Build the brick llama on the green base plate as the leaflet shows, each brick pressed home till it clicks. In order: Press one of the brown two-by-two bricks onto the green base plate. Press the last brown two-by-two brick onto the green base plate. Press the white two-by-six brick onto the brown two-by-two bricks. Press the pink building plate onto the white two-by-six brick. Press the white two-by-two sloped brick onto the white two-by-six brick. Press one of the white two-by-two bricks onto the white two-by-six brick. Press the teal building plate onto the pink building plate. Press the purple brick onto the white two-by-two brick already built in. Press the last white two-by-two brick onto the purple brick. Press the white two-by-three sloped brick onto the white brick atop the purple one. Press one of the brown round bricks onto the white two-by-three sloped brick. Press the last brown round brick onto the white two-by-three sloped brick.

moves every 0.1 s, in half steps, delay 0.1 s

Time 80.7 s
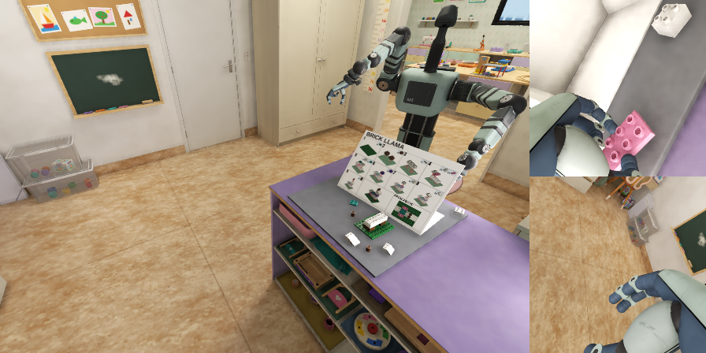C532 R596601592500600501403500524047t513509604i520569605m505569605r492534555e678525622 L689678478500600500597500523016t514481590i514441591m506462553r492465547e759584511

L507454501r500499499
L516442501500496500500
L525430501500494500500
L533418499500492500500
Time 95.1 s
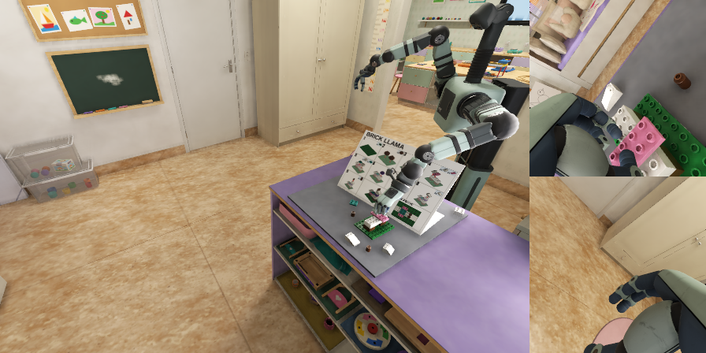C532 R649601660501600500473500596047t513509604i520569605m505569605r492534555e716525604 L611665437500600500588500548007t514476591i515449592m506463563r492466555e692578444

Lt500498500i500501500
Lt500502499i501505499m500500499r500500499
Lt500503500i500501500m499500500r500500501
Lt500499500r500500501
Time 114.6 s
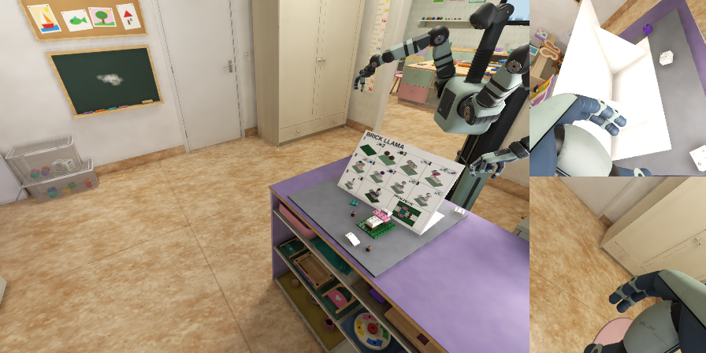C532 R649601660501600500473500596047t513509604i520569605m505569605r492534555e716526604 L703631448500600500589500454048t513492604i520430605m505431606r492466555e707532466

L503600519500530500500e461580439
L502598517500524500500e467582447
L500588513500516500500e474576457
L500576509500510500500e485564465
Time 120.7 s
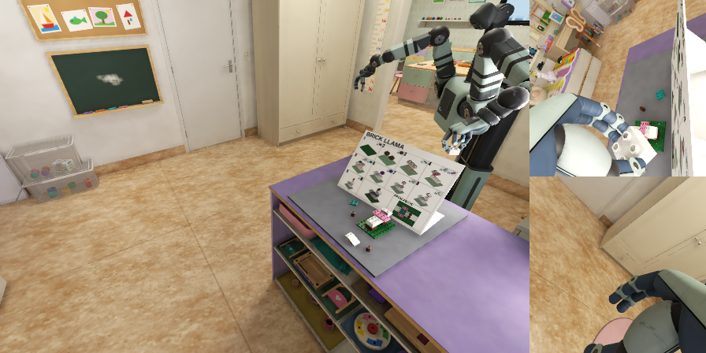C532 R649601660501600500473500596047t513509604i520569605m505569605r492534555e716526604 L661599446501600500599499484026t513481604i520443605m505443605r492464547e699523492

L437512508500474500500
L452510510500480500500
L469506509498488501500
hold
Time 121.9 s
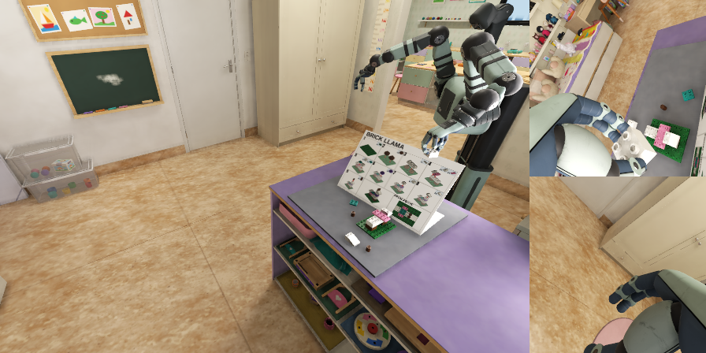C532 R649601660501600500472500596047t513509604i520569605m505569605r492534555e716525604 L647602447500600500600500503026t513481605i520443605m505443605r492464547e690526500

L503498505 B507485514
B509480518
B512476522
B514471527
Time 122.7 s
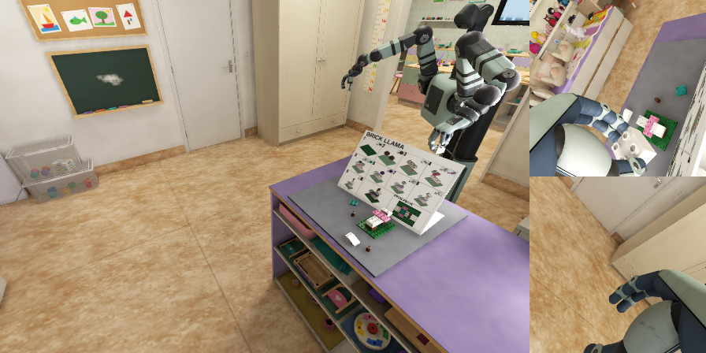C532 R627601667500600501458500591047t513509604i520569605m505569605r492534555e702525623 L658602457500600500598500519026t513481605i520443605m505443605r492464547e693526516

B524452546
Lt501474491m500513495r500499499 B526448549
B528444552
B529442554
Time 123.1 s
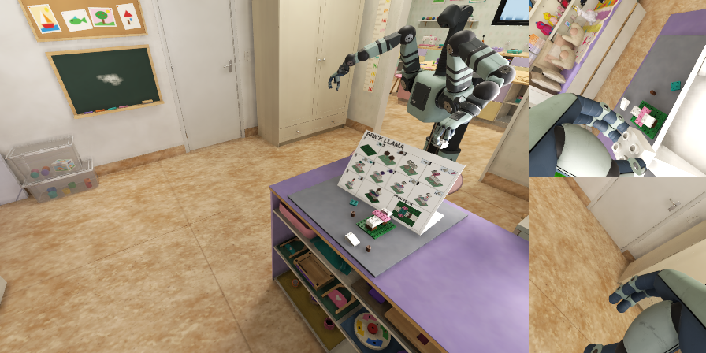C532 R609601671500600500446500584047t513509604i520569605m505569605r492534555e691526634 L666602467500600500595500531026t512481604i520443605m506443606r492464547e694526527

B531439557
B531439558
B532436561
B533436561
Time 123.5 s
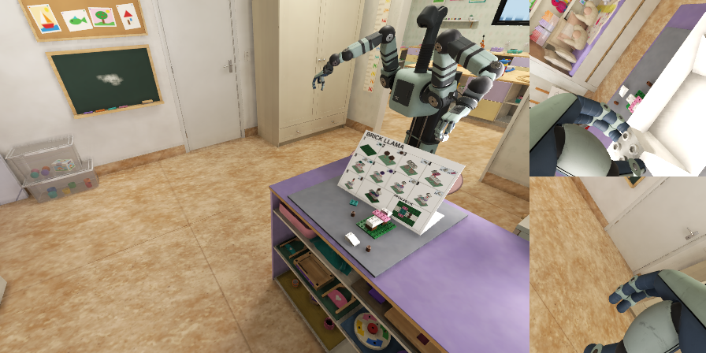C532 R580601672500600500431500572047t513509604i520569605m505569605r492534555e665526653 L676602483500600500587500549026t512481604i520443605m506443606r492463546e691526549

B534434563
B534434563
B534434562
B534435562
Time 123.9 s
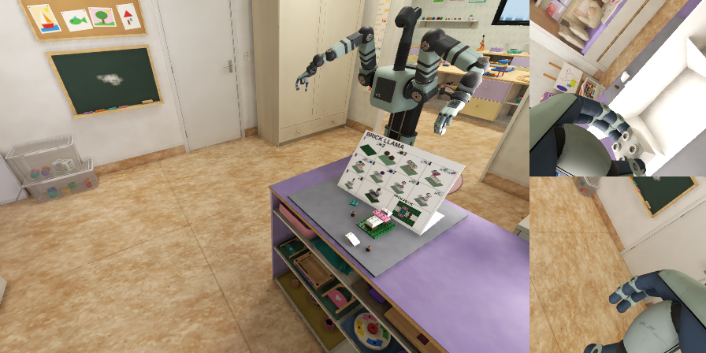C532 R555601668500600501420500560047t513509604i520569605m505569605r492534555e646526663 L682602498500600500577500563026t512481604i520443605m506443606r492463546e687526563

B533435561
Lt503474491 B533435562
B532436561
B531439558
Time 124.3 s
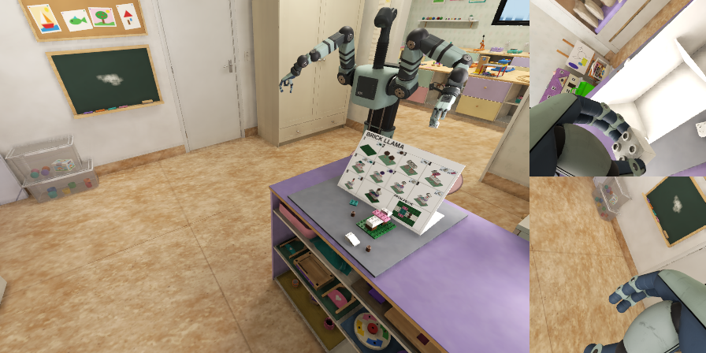C532 R530601659500600501410500544047t513509604i520569605m505569605r492534555e619526671 L686602515500600500564500577026t512481604i520443605m506443606r492463546e678526580

B530440556
B529443554
B527446552
B526449548
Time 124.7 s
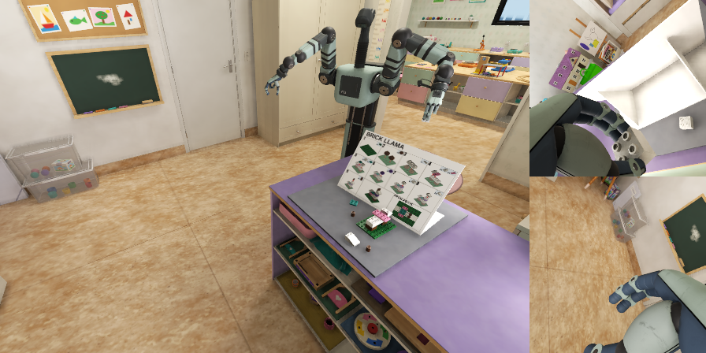C532 R508601647500600501404500528047t513509604i520569605m505569605r492534555e594526673 L686602532500600500551500586026t512481604i520443605m506443606r492463546e667526595

Lt504474492 B524452545
B522455542
B519459538
B517463534
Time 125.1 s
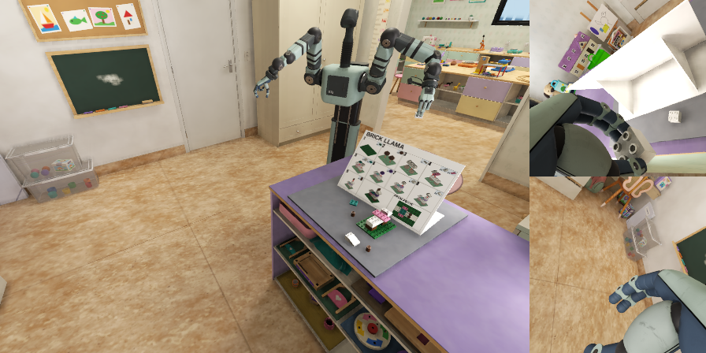C532 R491601633500600501401500514047t513509604i520569605m505569605r492534555e570525672 L684602545500600500538500593026t513482604i520443605m506443606r492463546e655526606

B515468531
B513473526
B511477522
B509481517
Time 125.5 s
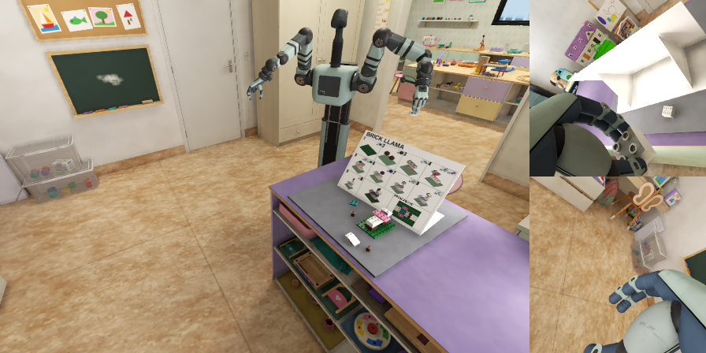C532 R484601626500600501400500506047t513509604i520569605m505569605r492534555e560525670 L683602552500600500531500595026t513482604i520443605m506443606r492463546e650526611

B506487512
B504492507
hold
hold
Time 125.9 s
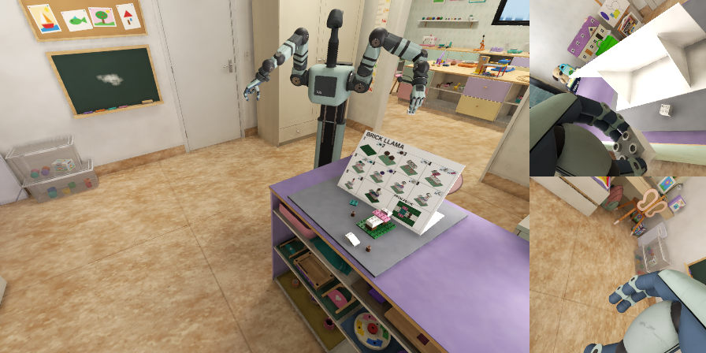C532 R480601622500600501400500503047t513509604i520569605m505569605r492534555e555525669 L681601555500600500527500596026t513482604i520443605m506443606r492463546e646526613

hold
B502499500
B506497501
B512495501
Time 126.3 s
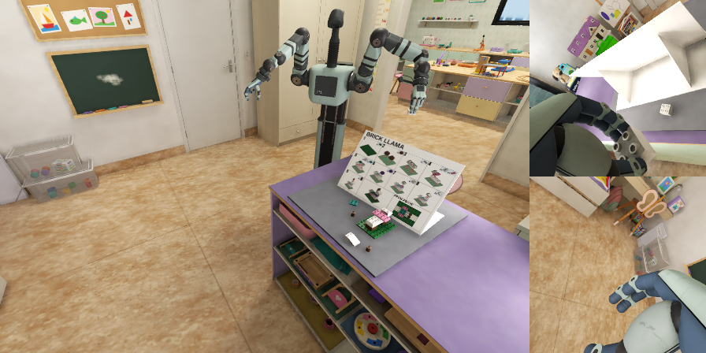C532 R481600622500600501400500503047t513509604i520569605m505569605r492534555e554525669 L682602555499600500527500596026t513482604i520443605m506443606r492463546e646526613

B520492501
B527490501
B532488502
B537486503
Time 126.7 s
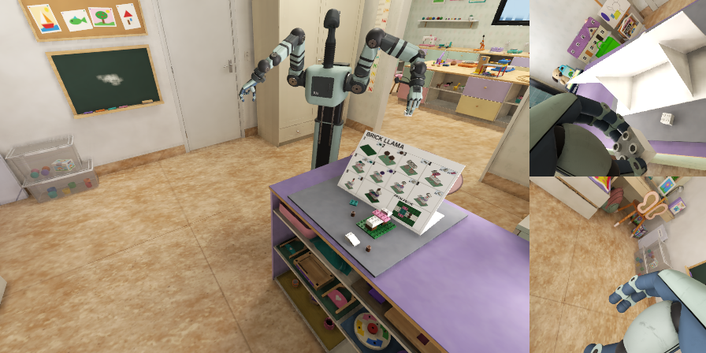C532 R471601614500600501400500503047t513509604i520569605m505569605r492534555e544526661 L672602548500600500527500596026t513482604i520443605m506443606r492463546e636526605

B543483503
B547481503
B550480503
B553479503
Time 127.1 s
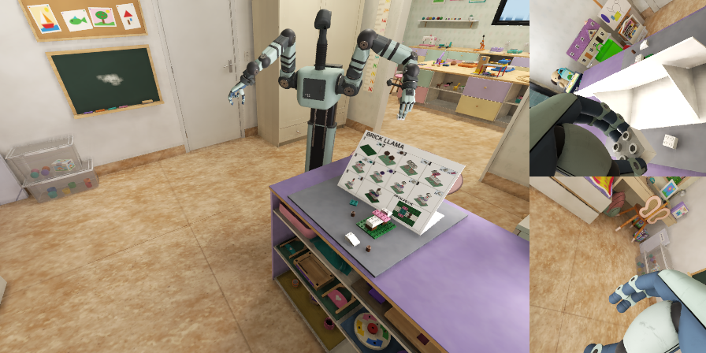C532 R457601602500600501400500502047t513509604i520569605m505569605r492534555e532526651 L659602537500600500526500597026t513482604i520443605m506443606r492463546e624526596

B555479503
B558478504
B558478504
B557478504
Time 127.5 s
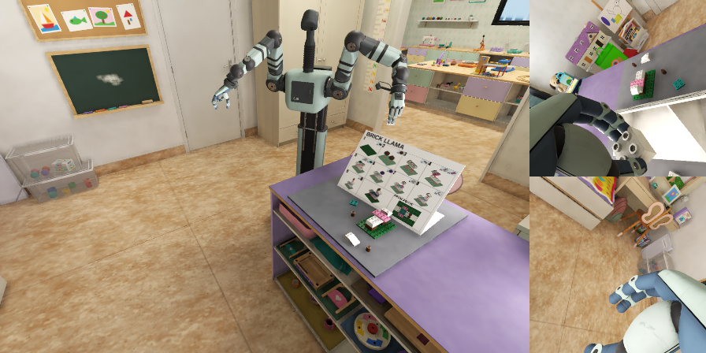C532 R437601584500600501400500501047t513509604i520569605m505569605r492534555e512526635 L640602522500600500525500597026t513482604i520443605m506443606r492463546e605526581

B557478503
B555478503
B553479503
B550481504
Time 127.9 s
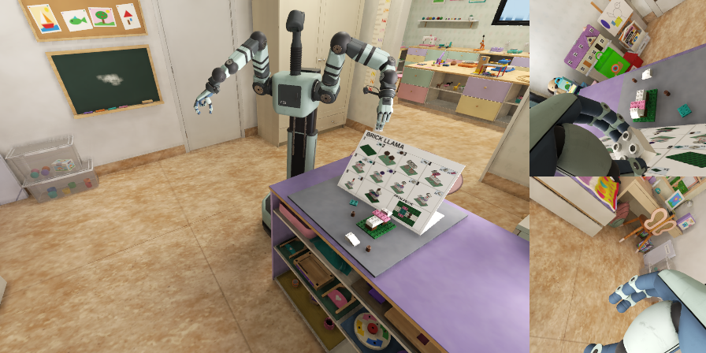C532 R417601566500600501400500500047t513509604i520569605m505569605r492534555e492525618 L621602506500600500524500597026t513482604i520443605m506443606r492463546e585526565

B546483503
B541484502
B537485502
B530488502
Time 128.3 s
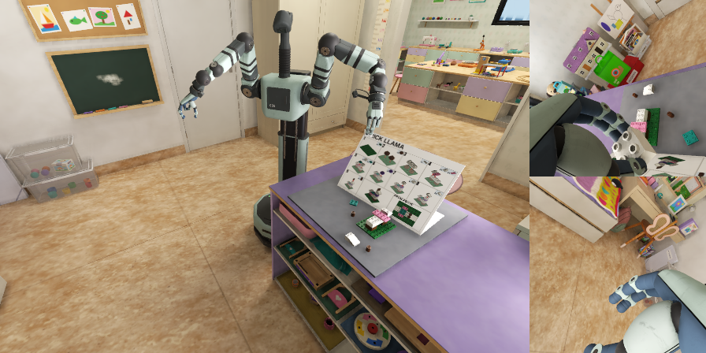C532 R402601552500600501400500499047t513509604i520569605m505569605r492534555e475525604 L606602493500600500523500597026t513482604i520443605m506443606r492463546e569526551

B524491502
B518493501
B512495501
hold
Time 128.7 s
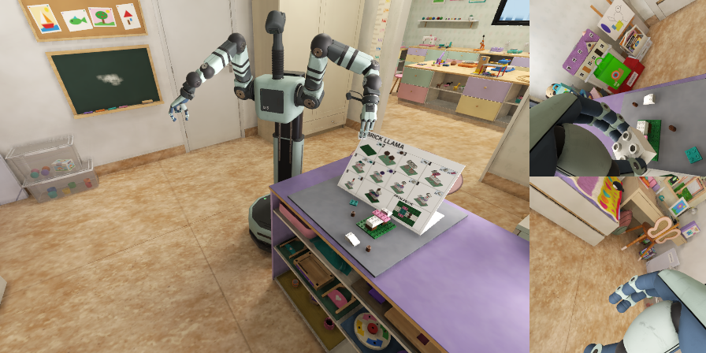C532 R394601545500600501400500499047t513509604i520569605m505569605r492534555e467525596 L598602487500600500523500597026t513482604i520443605m506443606r492463546e561526544

hold
hold
hold
hold
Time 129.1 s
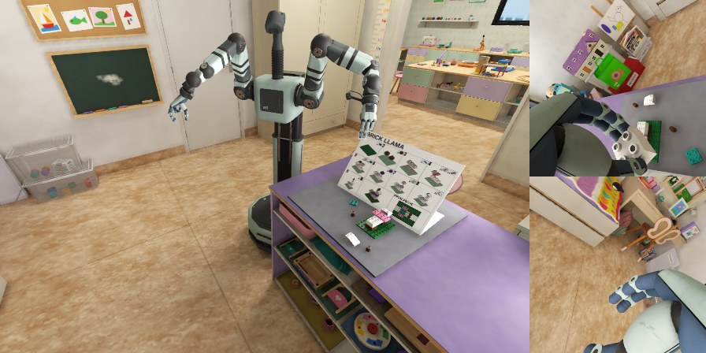C532 R394601545500600500400500498047t513509604i520569605m505569605r492534555e465525595 L598602487500600500523500597026t513482604i520443605m506443606r492463546e560526543

hold
hold
hold
hold
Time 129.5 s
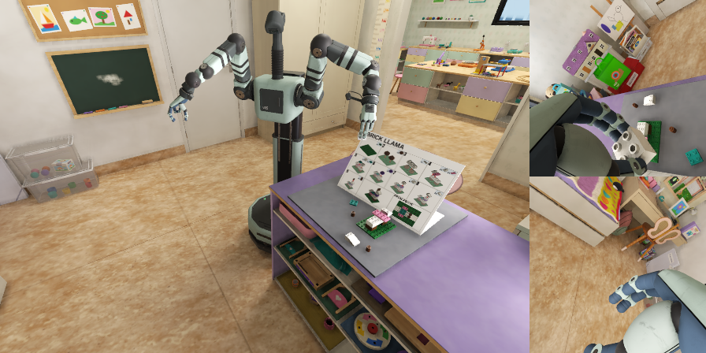C532 R394601544500600501400500498047t513509604i520569605m505569605r492534555e465525595 L598602487500600500523500597026t513482604i520443605m506443606r492463546e559526543

hold
L500508496500496500500
L499518485500494500500
L502528472500490500500
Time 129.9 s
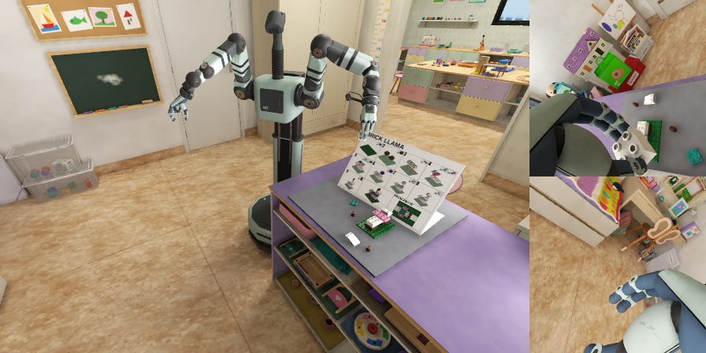C532 R394601544500600501400500498047t513509604i520569605m505569605r492534555e465525595 L598604485500600500521500598026t513482604i520443605m506443606r492463546e559527541

L505536464500486500500
L504546454500480500500
L506554444499476498500
L508562434497474499500
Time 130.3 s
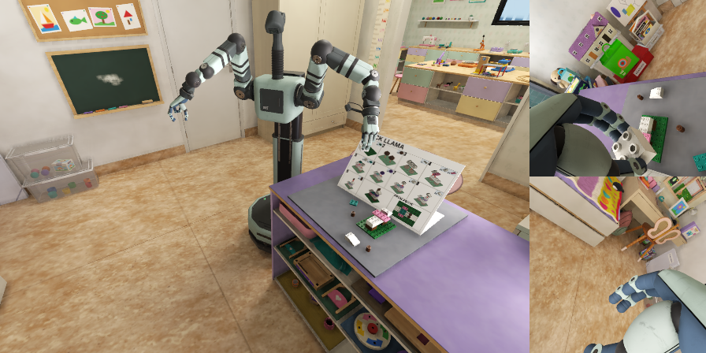C532 R394601544500600501400500498047t513509604i520569605m505569605r492534555e465525595 L599614475500600501507499600026t513482604i520443605m506443606r492463546e559533533

L508566429497472499500
L509570427500470500500
L508570425500470500500
L506570426497470499500
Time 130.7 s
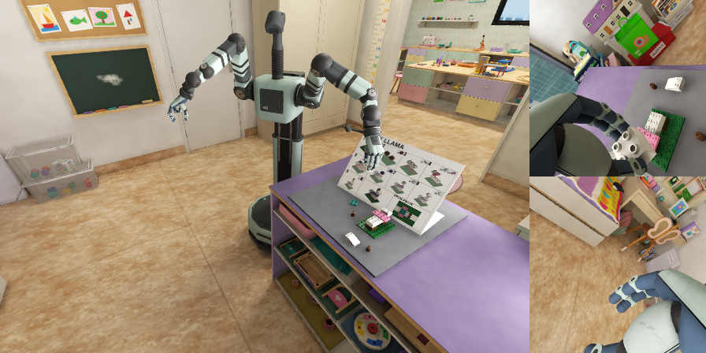C532 R394601544500600501400500498047t513509604i520569605m505569605r492534555e465525595 L601627461499600501488499599026t513482604i520443605m506443606r492463546e558541525

L505568428497470499500
L505568428499470498500
L507566428499470498500
L505564433497472499500
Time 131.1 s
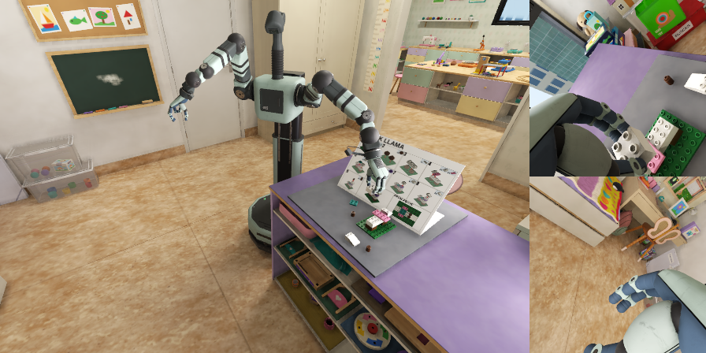C532 R394601544500600501400500498047t513509604i520569605m505569605r492534555e465525595 L602643444500600501467499594026t513482604i520443605m506443606r492463546e559556515

L505562442497476499500
L504556458499484498500
L501546475500490500500
L499534489498494501500
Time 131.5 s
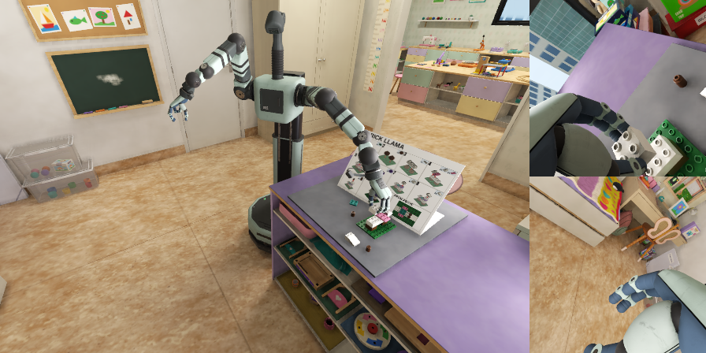C532 R394601544500600501400500498047t513509604i520569605m505569605r492534555e465525595 L603657432500600500452500588026t513482604i520443605m506443606r492463546e563574509

L499524498
L501512502499498498500
L499502503
hold
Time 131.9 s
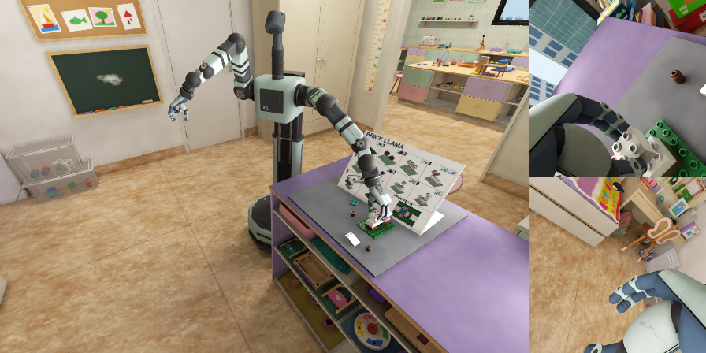C532 R394601544500600501400500498047t513509604i520569605m505569605r492534555e465525595 L604661431500600500450500587026t513482604i520443605m506443606r492463546e563577508

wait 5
L497496504
hold
L499496503
hold
L500502504500502500500
L498508505498504501500
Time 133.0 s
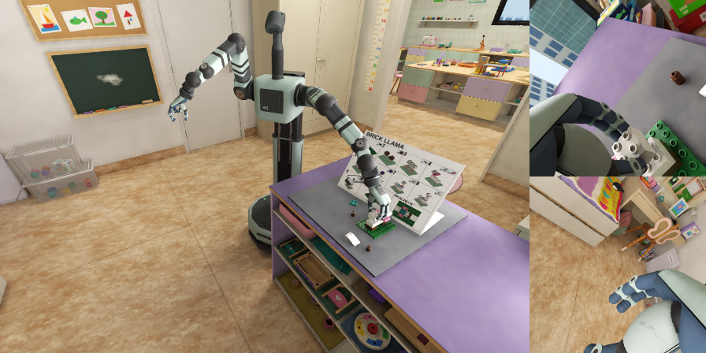C532 R394601544500600501400500498047t513509604i520569605m505569605r492534555e465525595 L603661431500600500451500587026t513482604i520443605m506443606r492463546e563577508

L496510506
L498508505
L497506504
hold
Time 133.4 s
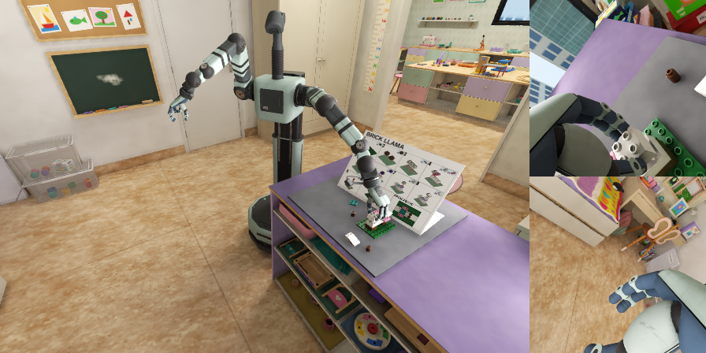C532 R394601544500600501400500498047t513509604i520569605m505569605r492534555e465525595 L603663432500600499452501588026t513482604i520443605m506443606r492463546e563578508

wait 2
L500498504
hold
L500502504
L500504504
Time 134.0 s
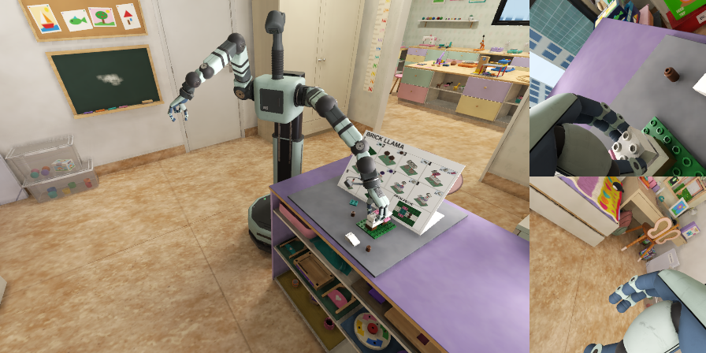C532 R394601544500600501400500498047t513509604i520569605m505569605r492534555e465525595 L603664432500600499452501588026t513482604i520443605m506443606r492463546e563579508

L500506504
L500506504
L500510504
L500516504
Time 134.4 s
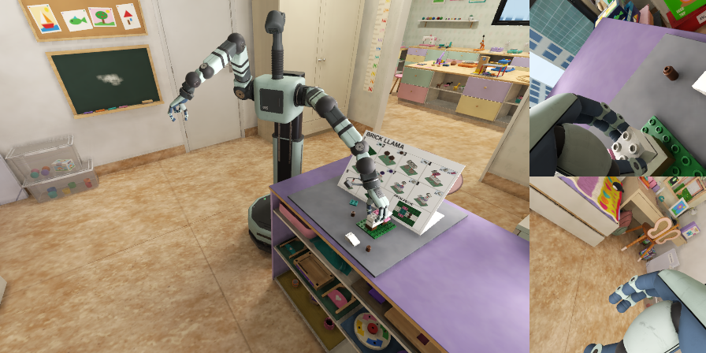C532 R394601544500600501400500498047t513509604i520569605m505569605r492534555e465525595 L603664432500600499452501588026t513482604i520443605m506443605r492463546e563579508

L500520504
L502524504
L502526504
L502526504
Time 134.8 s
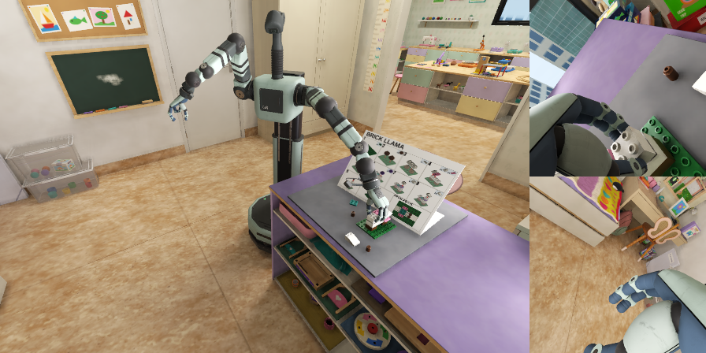C532 R394601545500600500400500498047t513509604i520569605m505569605r492534555e465525595 L603665432500600498452502588025t513482604i520444605m506444605r492463546e564581508

L502522504
L502516504
L502510504
L502506504
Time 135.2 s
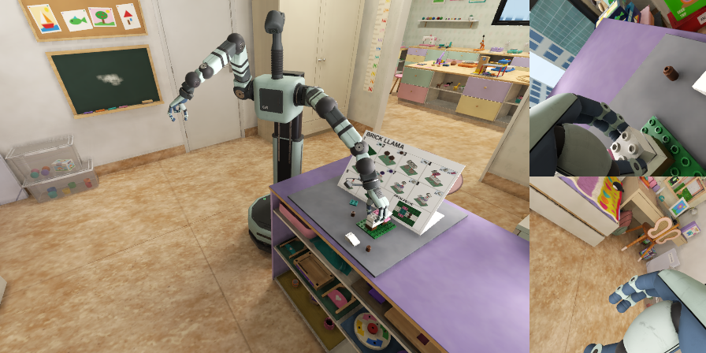C532 R393601545500600500400500498047t513509604i520569605m505569605r492534555e465526594 L603665432500600498452502588025t513482604i520444605m506444605r492463546e564581508

L502506504
hold
hold
L501500502
hold
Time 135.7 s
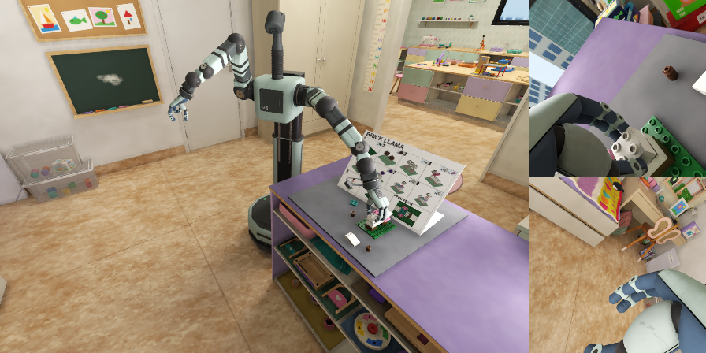C532 R394601544500600501400500498047t513509604i520569605m505569605r492534555e465525595 L603665432500600499452501588026t513482604i520444605m506444605r492463546e564580508

L501500502
hold
hold
hold
Lt501486497i499506499m499507498
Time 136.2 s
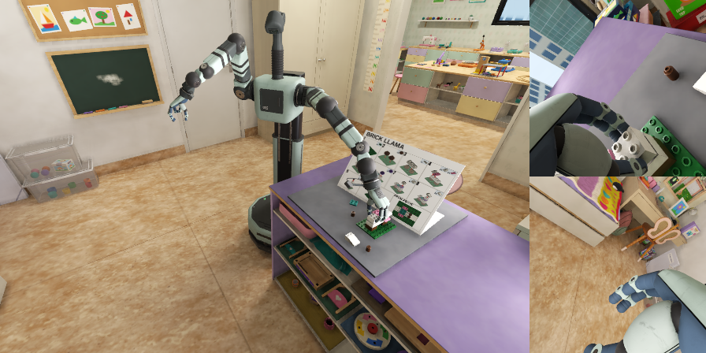C532 R394601544500600501400500498047t513509604i520569605m505569605r492534555e465525595 L603665431500600499452501588026t513482604i520444605m506444605r492463546e564580508

Lt500501500i500501500m500501500
Li500499500m500499500
hold
Lt500500499i500499500m500499500
Li500499500m500499500
Lt500504500i500495500m500495500
Lt500507500i500492500m500491499r500501504
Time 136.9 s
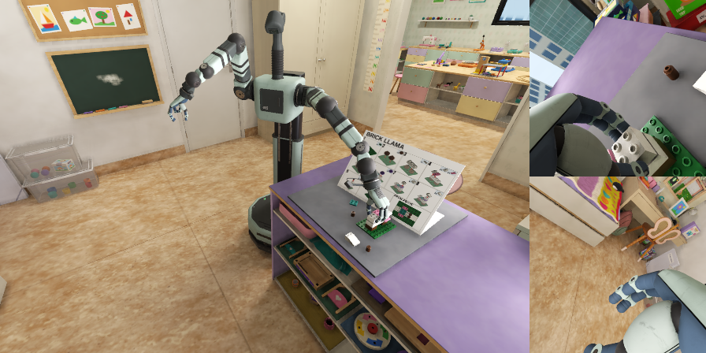C532 R394601544500600501400500498047t513509604i520569605m505569605r492534555e465525595 L603665432500600499452501588030t513485604i520441605m506442606r492463546e564580508

Li500491500m500490499
Lt500503500r500501504
Lm499497500r500501504
Lr500501504
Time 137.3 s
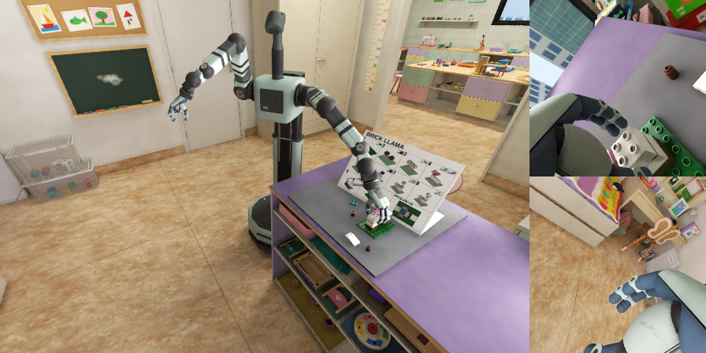C532 R394601544500600501400500498047t513509604i520569605m505569605r492534555e465525595 L603665432500600499452501588046t513491604i520432605m506432605r492465550e564580508

L499494503r500501504
L497488504
L498480505
L498470505
